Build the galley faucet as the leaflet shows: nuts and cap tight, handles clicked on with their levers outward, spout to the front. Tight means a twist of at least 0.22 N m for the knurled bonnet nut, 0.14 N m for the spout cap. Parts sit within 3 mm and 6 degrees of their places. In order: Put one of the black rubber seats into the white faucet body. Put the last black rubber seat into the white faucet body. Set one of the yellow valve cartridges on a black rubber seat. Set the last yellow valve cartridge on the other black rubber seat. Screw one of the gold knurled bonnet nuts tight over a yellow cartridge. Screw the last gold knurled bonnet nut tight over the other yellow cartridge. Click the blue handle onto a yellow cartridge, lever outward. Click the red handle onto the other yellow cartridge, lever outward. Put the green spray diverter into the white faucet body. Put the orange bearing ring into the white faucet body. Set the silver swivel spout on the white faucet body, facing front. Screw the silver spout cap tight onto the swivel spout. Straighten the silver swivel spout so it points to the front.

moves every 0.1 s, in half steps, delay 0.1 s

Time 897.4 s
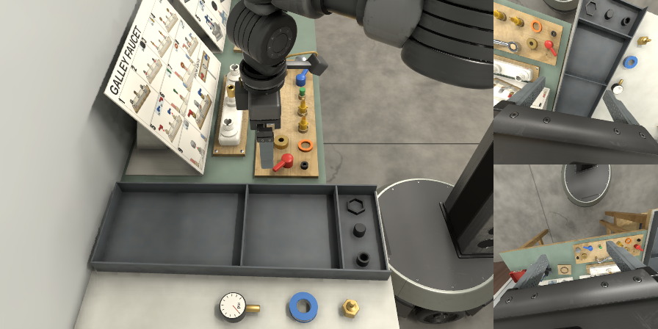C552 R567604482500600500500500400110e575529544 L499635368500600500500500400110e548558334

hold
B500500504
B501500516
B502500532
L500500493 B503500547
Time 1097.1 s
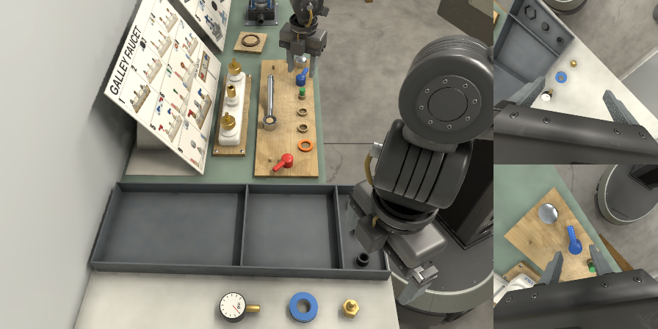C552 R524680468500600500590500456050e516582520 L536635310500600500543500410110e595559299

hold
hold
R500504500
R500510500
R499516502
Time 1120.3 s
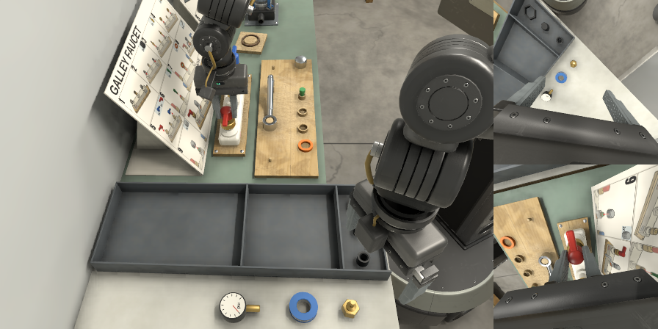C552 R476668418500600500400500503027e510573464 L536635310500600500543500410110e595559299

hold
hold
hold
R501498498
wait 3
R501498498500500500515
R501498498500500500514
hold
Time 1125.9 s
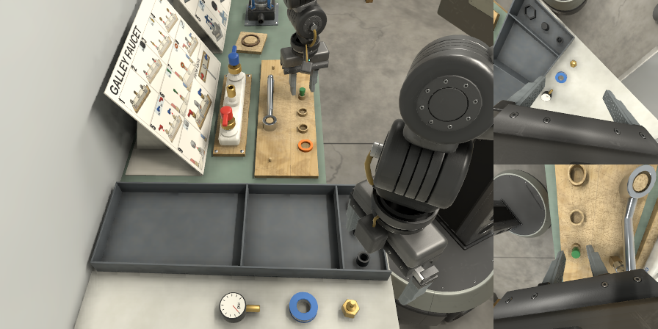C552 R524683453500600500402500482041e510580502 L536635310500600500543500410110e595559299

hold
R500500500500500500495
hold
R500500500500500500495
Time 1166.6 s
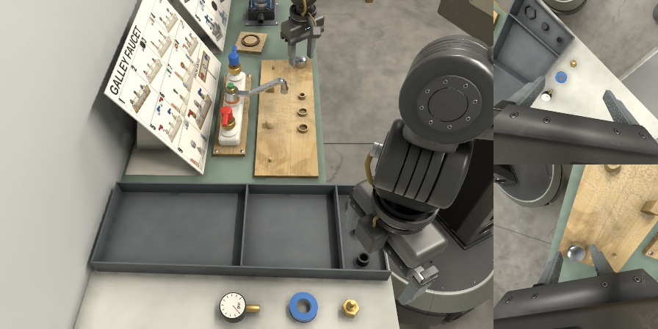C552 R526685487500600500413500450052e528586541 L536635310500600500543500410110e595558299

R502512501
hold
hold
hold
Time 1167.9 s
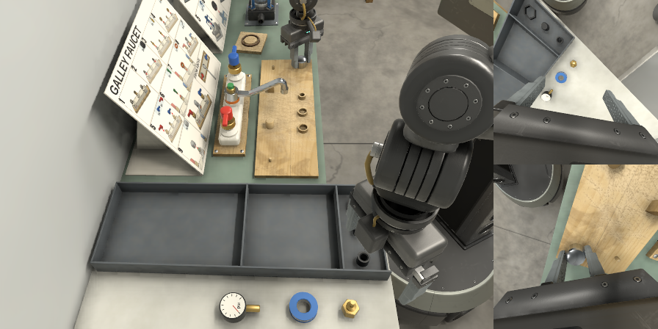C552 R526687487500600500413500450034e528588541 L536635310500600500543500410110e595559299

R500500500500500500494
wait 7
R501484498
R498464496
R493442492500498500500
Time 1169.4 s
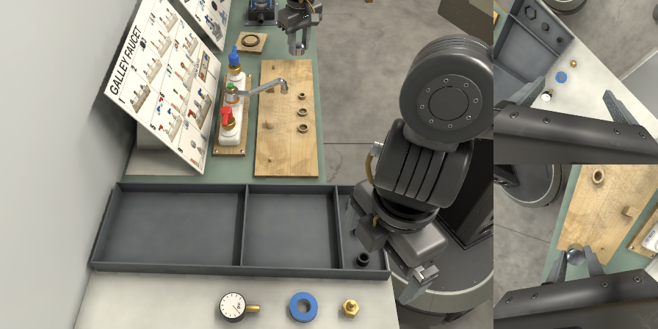C552 R523673485500600499414500448033e528582541 L536635310500600500543500410110e595559299

R451438455e475440452
R448446449500496500500
R443454446500496500500
R438464442500496500500e474458434
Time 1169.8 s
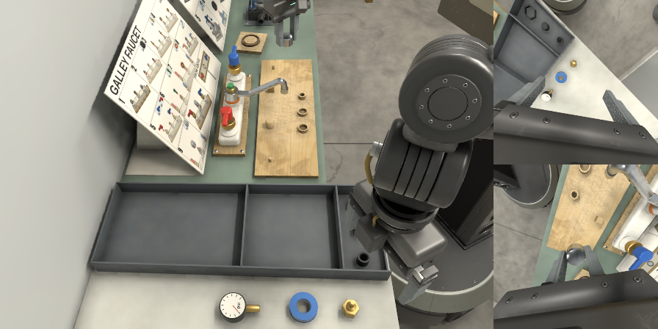C552 R513659476500600499416500446033e524571532 L536635310500600500543500410110e595558299

R437470441500496500500e476454428
R435476440502496501500
R435482440
R435492440499498502500
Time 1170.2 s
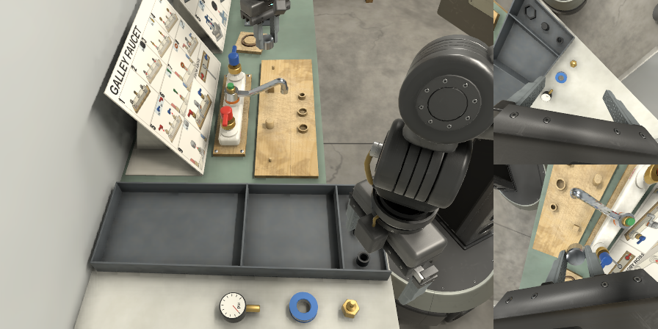C552 R500653464501600500417500444033e518563518 L536635310500600500543500410110e595559299

R435500440499496502500
R435512440
R438524442e479510420
R451536455
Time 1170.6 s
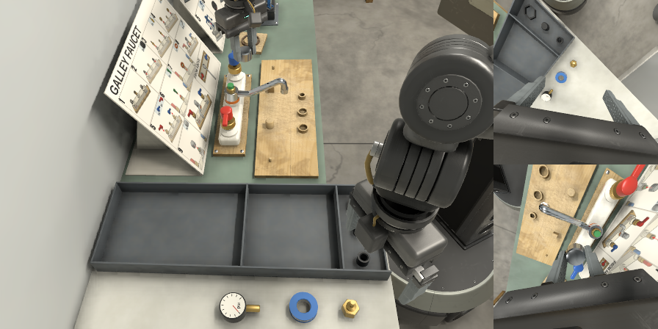C552 R486653451501600500418500442033e513563502 L536635310500600500543500410110e595559299

R465544470
R481544486e489538477
R492536497
R499520502
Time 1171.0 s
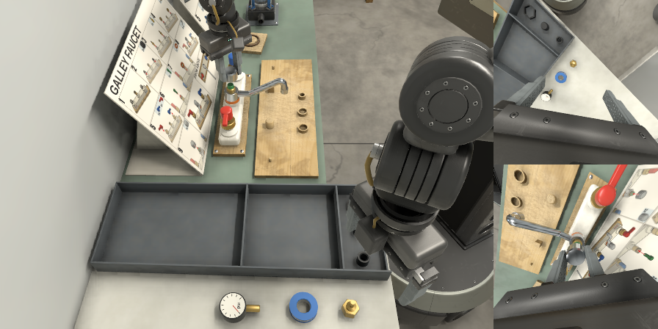C552 R478661444500600500418500442033e510568491 L536635309500600500543500410110e595558299

R500506500
hold
hold
hold
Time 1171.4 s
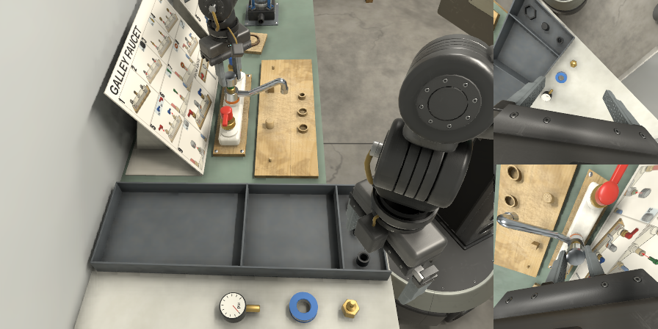C552 R478663444500600500418500442033e509571491 L536635310500600500543500410110e595558299

hold
hold
hold
hold
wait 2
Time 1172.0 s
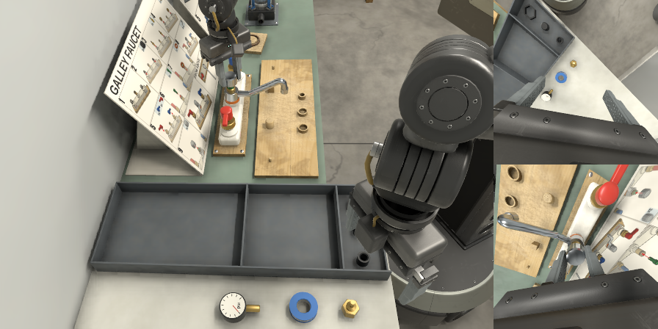C552 R478663444500600500418500442033e509571491 L536635310500600500543500410110e595558299

R500502500
R500504500
R500506500
R498506499
R500508500
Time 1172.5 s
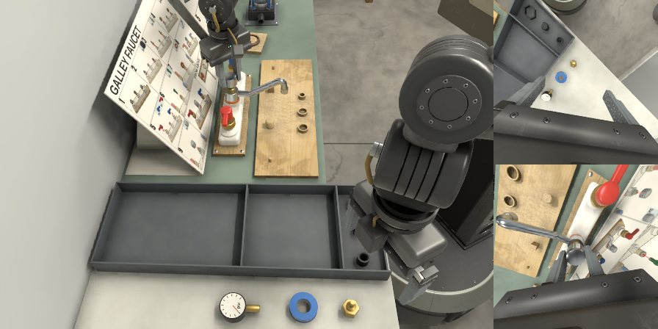C552 R478664444500600500418500442033e509571491 L536635310500600500543500410110e595558299

R500508500
R500508500
R500508500
R500508500
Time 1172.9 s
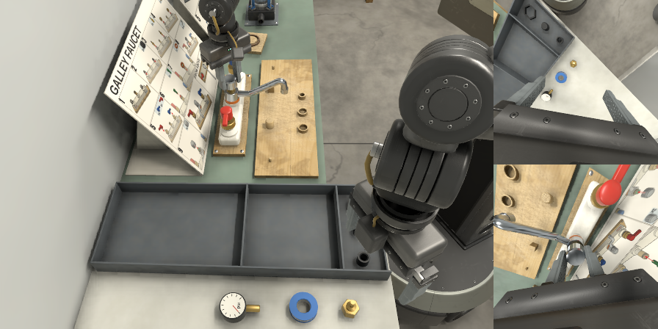C552 R478666444500600500418500442033e509572491 L536635310500600500543500410110e595558299

R500508500
R500508500
R501508498
R501506498
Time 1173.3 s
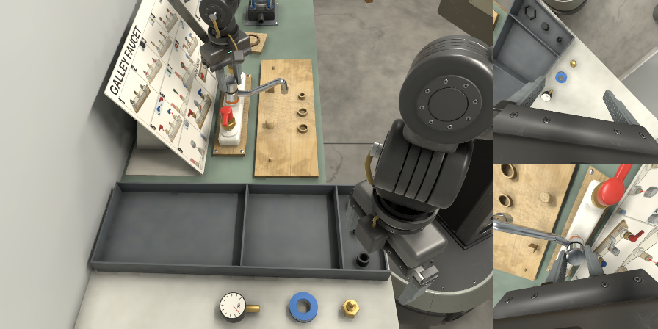C552 R478668444500600500418500442033e509573491 L536635310500600500543500410110e595558299

R500500500
hold
hold
hold
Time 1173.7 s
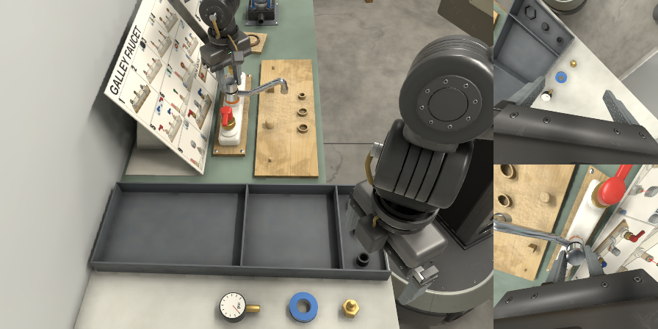C552 R478668444500600500418500442033e509573490 L536635310500600500543500410110e595558299

hold
hold
hold
R501500498
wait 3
R501500498500504500506
R501500498500518500500
R501502498500536500500
R501502498500558500500
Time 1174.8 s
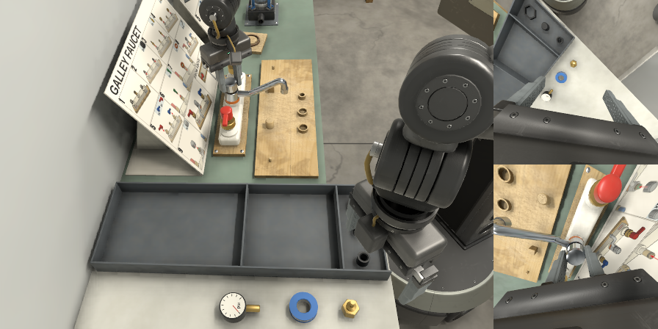C552 R478668444500600500414500450033e509574490 L536635310500600500543500410110e595558299

R501502498500576500500
R501502498500586500500
R501502498500588500500
R501502498500590500500
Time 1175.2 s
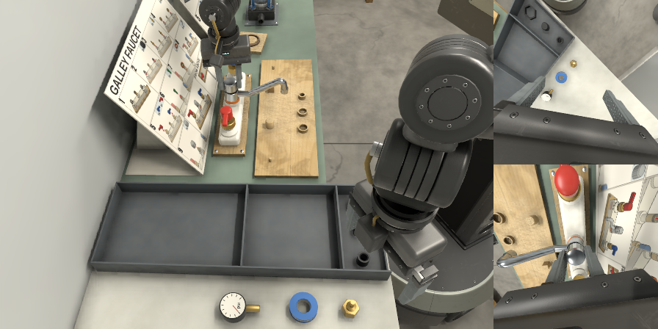C552 R478668444500600500400500501033e509577491 L536635310500600500543500410110e595558299

R501502498500588500500
R501502498500588500500
R501502498500588500500
R501502498500588500500
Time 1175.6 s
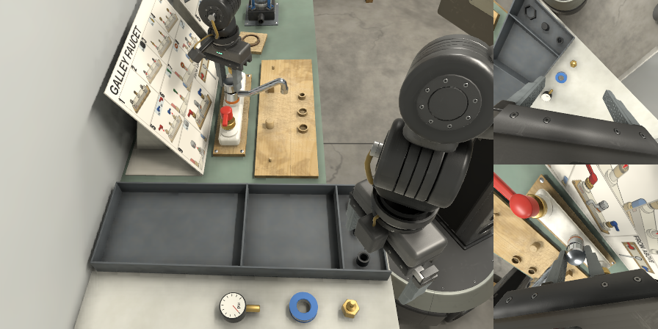C552 R478668444500600500420500560033e508580492 L536635310500600500543500410110e595558299

R501502498500590500500
R501502498500588500500
R501502498500588500500
R500502500500588500500
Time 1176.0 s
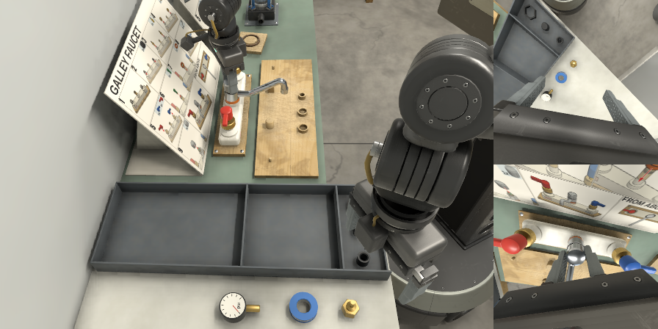C552 R478668444500600500470500596033e508583493 L536635310500600500543500410110e595558299

R500502500500588500500
R500502500500588500500
R501502498500588500500
R500502500500590500500
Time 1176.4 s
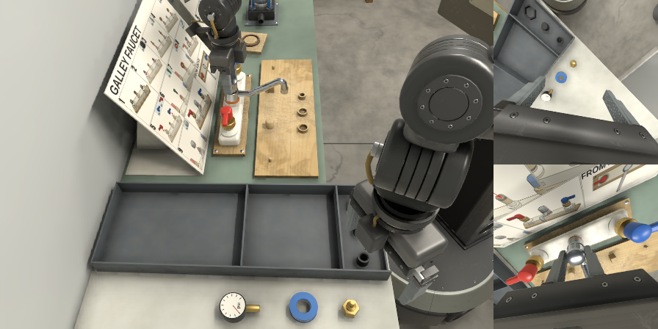C552 R478668444500600500532500595033e508586494 L536635310500600500543500410110e595558299

R500502500500588500500
R500502500500588500500
R500502500500588500500
R500502500500590500500
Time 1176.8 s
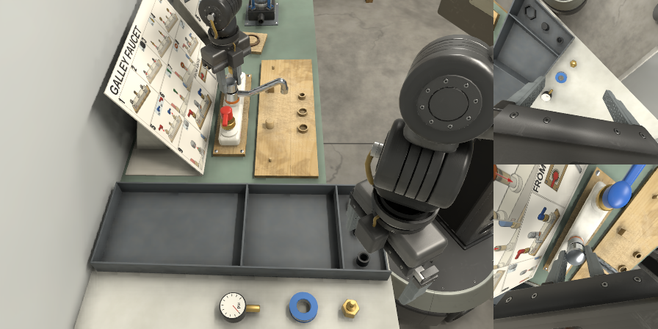C552 R478668444500600500581500558033e508589494 L536635310500600500543500410110e595558299

R500502500500588500500
R500504500498586499500
R500502500498588499500
R500502500500590500500
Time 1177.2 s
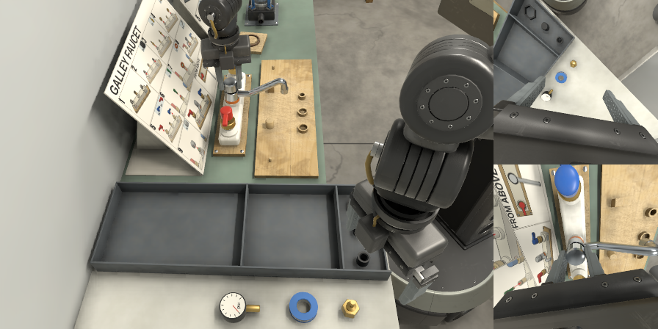C552 R478668444500600500600500499033e508589494 L536635310500600500543500410110e595558299

R500502500501588498500
R500502500500588500500
R501504498500588500500
R501502498498588499500
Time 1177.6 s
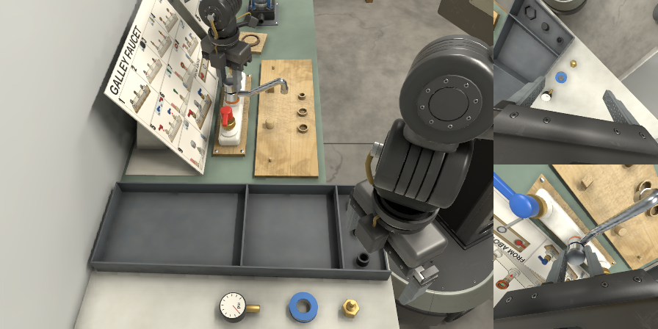C552 R478668444500600500580500440033e508589494 L536635310500600500543500410110e595558299

R503502500498584499500
R503502500500570500500
R503502500500552500500
R501502498498528499500
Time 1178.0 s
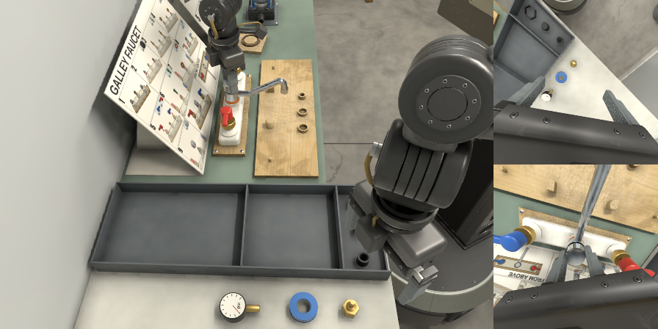C552 R478668444500600500537500407033e508589494 L536635310500600500543500410110e595558299

hold
hold
Re499494502
hold
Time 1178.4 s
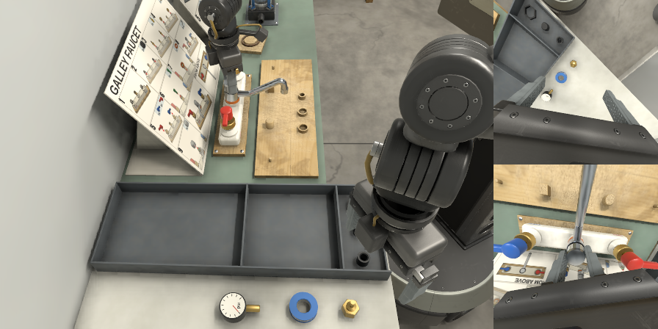C552 R478668444500600500529500404033e508589494 L536635310500600500543500410110e595558299

hold
hold
hold
R500500500500500500500
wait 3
R501502498500478500514e500484500
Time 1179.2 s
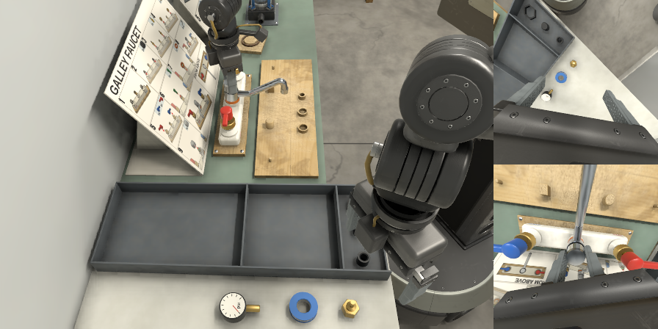C552 R478668444500600500529500404033e508588494 L536635310500600500543500410110e595559299

R501502498500452500511e501466496
R501502498500426500500e501446491
R500498500500406500500e503436485
R502500501500394500500
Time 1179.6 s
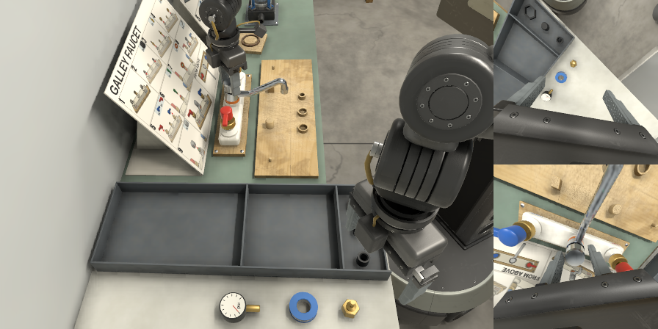C552 R478669443500600500557500418044e508582493 L536635310500600500543500410110e595559299

R500500503500394500500
R499500502500394500500
R499500502500392500500
R500498500500392500500
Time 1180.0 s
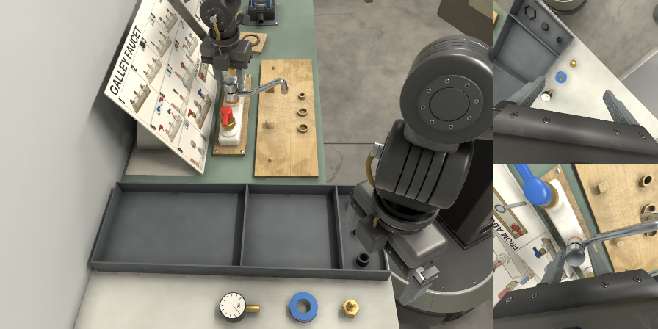C552 R478669444500600500598500481044e509575491 L536635310500600500543500410110e595559299

R501498498500392500500
R501498498500394500500
R500500500500394500500e500496500
R502500501500394500500e499506504
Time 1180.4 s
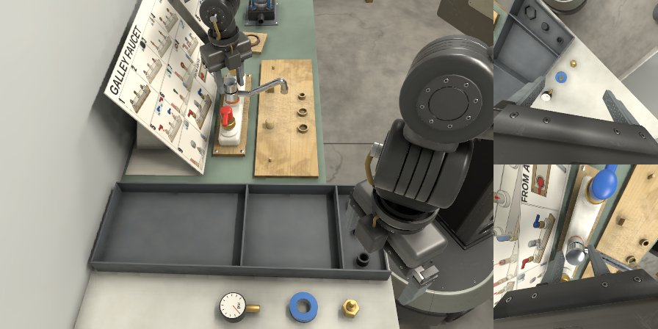C552 R478668443500600500583500555044e509572489 L536635310500600500543500410110e595559299

R500502503500392500500
R500500500500392500500e500502503
R498498499499392502500
R500500500500392500500
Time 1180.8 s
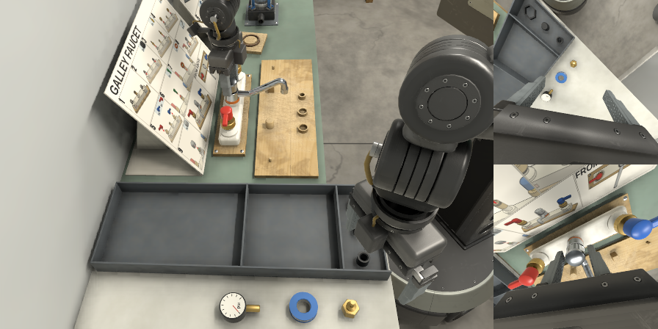C552 R478669444500600500521500598044e509572489 L536635310500600500543500410110e595559299

R500500500500392500500e499502502
R500500500500392500500
R500500503500394500500e499506504
R500500500500392500500
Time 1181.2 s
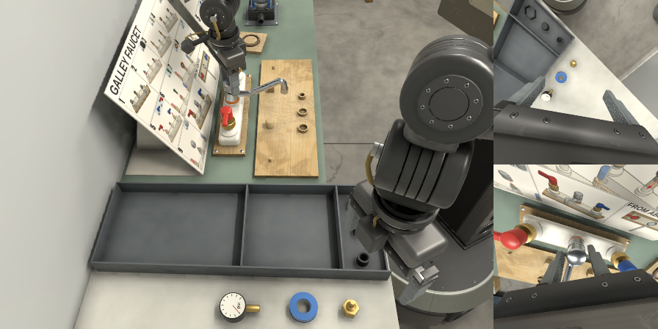C552 R478669444500600500446500584044e509572489 L536635310500600500543500410110e595558299

R500500500500392500500e500502503
R500498500500392500500
R502500501500392500500e500502503
R500498500498392499500
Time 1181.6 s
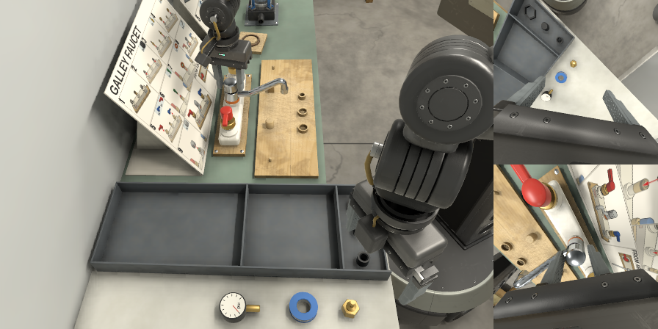C552 R478669444500600500402500522044e509572489 L536635310500600500543500410110e595559299

R500500500500396500500e500498500
R498498499500414500500e499504502
R500500500500438500500
R502500501500466500500
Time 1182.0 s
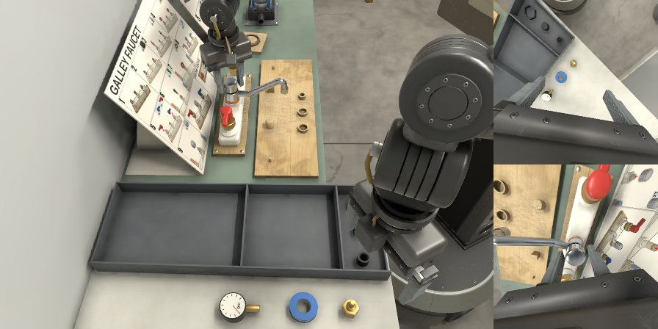C552 R478668444500600500412500452044e509572489 L536635310500600500543500410110e595559299

hold
R500500500
R500500500
hold
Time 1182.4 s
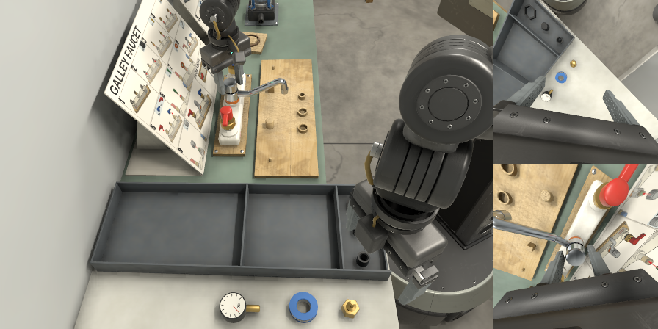C552 R478669444500600500420500440044e509572489 L536635310500600500543500410110e595559299

R500500500500500500497
hold
hold
R500500500500500500497
hold
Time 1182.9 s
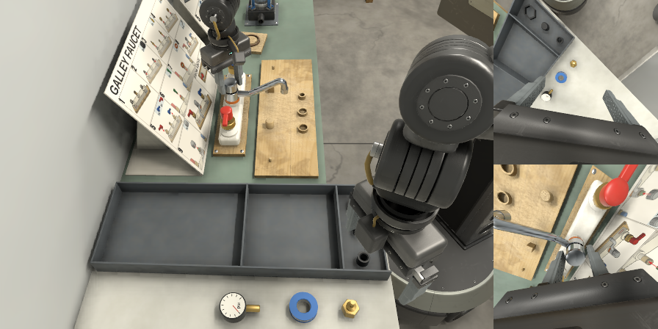C552 R478669444500600500420500440038e509572489 L536635310500600500543500410110e595559299

R500500500500500500497
hold
R502498501500500500497
hold
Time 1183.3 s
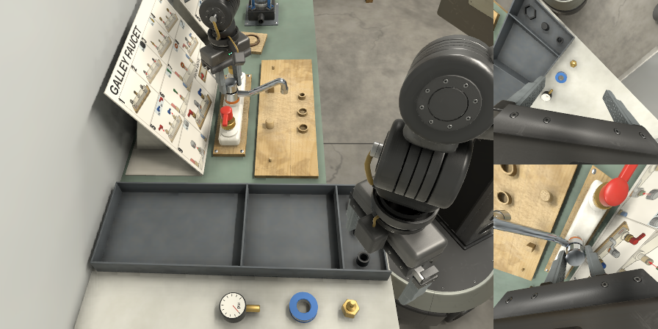C552 R478669444500600500420500440033e509572489 L536635310500600500543500410110e595559299

R500498500500500500497
hold
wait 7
R500498500500508500500
R500498500500524500500
